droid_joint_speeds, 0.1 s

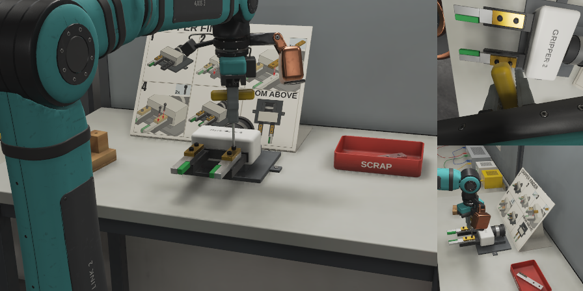R joints 10 -9 104 0 84 63, 561 -93 149, 0 0 -100, 96 28 0, 17. Base. Camera -666 -395 536, 91 25 -34, 26 -97 -2

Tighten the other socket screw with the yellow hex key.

[0.00, 0.01, -0.01, -0.02, -0.01, 1.95, 1.00, 0.000, 0.000, 0.00]
